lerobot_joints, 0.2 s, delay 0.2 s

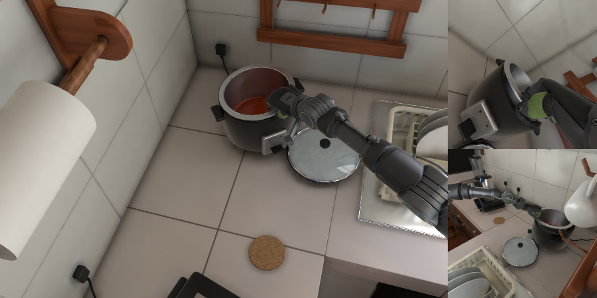R joints 110 24 -38 30 18 -28 -3, 647 -560 1088, 11 -32 -94, 81 -52 27, 0, tips 19 49 111, 24 66 113, 6 65 113, -12 48 56, -26 46 51. Torso joints 830. Camera 480 201 1979, 25 -54 -80, -95 -30 -10
{"j1.pos": 110.3, "j2.pos": 23.6, "j3.pos": -37.7, "j4.pos": 30.1, "j5.pos": 18.4, "j6.pos": -28.1, "j7.pos": -2.7, "grip.pos": 0, "thumb_x.pos": 19.3, "thumb_y.pos": 49.1, "thumb_z.pos": 110.9, "index_x.pos": 24.3, "index_y.pos": 66.3, "index_z.pos": 112.8, "middle_x.pos": 6.2, "middle_y.pos": 65.0, "middle_z.pos": 112.7, "ring_x.pos": -11.8, "ring_y.pos": 47.9, "ring_z.pos": 55.6, "little_x.pos": -25.6, "little_y.pos": 45.7, "little_z.pos": 50.9, "t1.pos": 829.5}

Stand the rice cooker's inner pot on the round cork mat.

{"j1.pos": 118.9, "j2.pos": 17.0, "j3.pos": -37.1, "j4.pos": 54.8, "j5.pos": 19.0, "j6.pos": -2.5, "j7.pos": -4.2, "grip.pos": 0, "thumb_x.pos": 21.9, "thumb_y.pos": 75.9, "thumb_z.pos": 94.3, "index_x.pos": 23.4, "index_y.pos": 51.5, "index_z.pos": 109.0, "middle_x.pos": 5.1, "middle_y.pos": 43.4, "middle_z.pos": 101.0, "ring_x.pos": -11.8, "ring_y.pos": 47.3, "ring_z.pos": 56.3, "little_x.pos": -25.5, "little_y.pos": 45.7, "little_z.pos": 50.8, "t1.pos": 829.5}
